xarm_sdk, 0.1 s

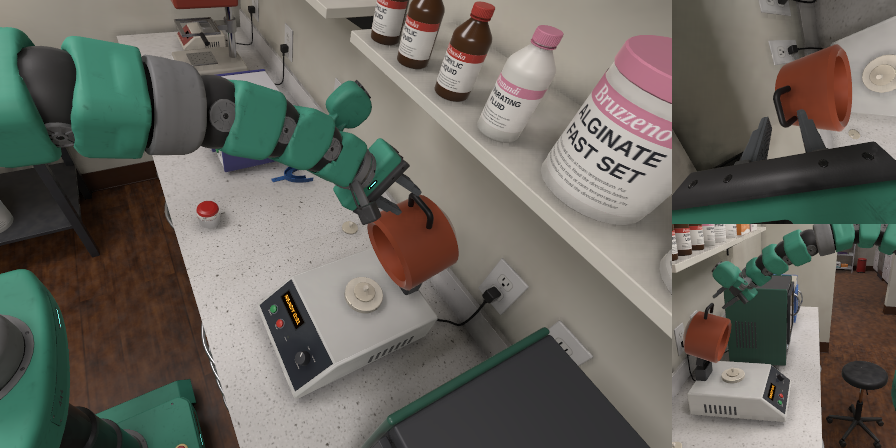R 760 -115 1349, 78 -14 -62, -62 1 -78, 37. Camera 402 -437 1782, 38 54 -75, 88 -45 12
arm.set_servo_cartesian([759.8, -115.5, 1349.2, -128.2, -4.7, -96.7])
arm.set_gripper_position(286)

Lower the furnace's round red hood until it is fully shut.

arm.set_servo_cartesian([783.7, -118.5, 1336.8, -127.8, -5.1, -96.2])
